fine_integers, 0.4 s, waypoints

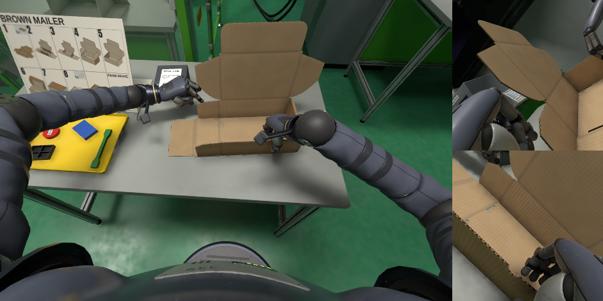R 472 -111 869, 0 0 -100, 96 29 0, 32, tips 15 23 124, 21 70 125, 4 70 125, -13 71 121, -27 72 109. L 638 130 868, 26 -67 -70, -26 65 -72, 0, tips 21 -44 81, 18 -47 124, 6 -44 74, -10 -40 66, -22 -38 59. Camera 119 4 1380, 52 3 -85, 6 -100 0
47157,-11111,86856,18769,25173,-64,3160,1493,2343,12396,2086,7014,12538,389,6992,12526,-1269,7090,12128,-2723,7249,10913,63817,12951,86809,-5140,27210,-11553,0,2111,-4372,8056,1762,-4734,12442,631,-4357,7423,-1026,-4048,6601,-2215,-3845,5945

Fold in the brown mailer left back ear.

46985,-11083,85424,18721,25186,-32,3177,1513,2399,12401,2083,7020,12536,391,6997,12523,-1265,7049,12123,-2729,7181,10915,63784,12661,86668,-5133,27207,-11549,0,2108,-4383,8062,1759,-4744,12467,663,-4319,7459,-1029,-4049,6594,-2166,-3858,5995
